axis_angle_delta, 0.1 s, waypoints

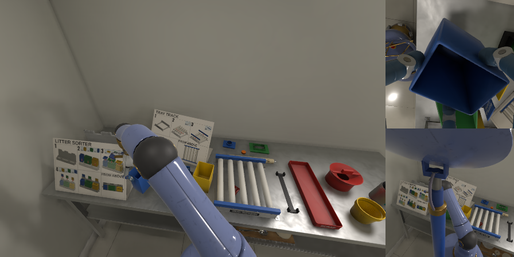R 553 277 186, 0 0 -100, 74 -67 0, 72, tips 0 -40 146, 39 22 147, -41 23 147. Base. Camera 25 131 828, 77 -18 -61, -23 -97 0

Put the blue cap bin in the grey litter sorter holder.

position: -1.6 1.4 6.8; rotation: -0.17 0.26 -0.95 0.7; gripper: 5.6; thumb: 0.0 0.4 0.0; index: -1.9 -0.4 -0.4; middle: 2.1 -0.4 -0.4
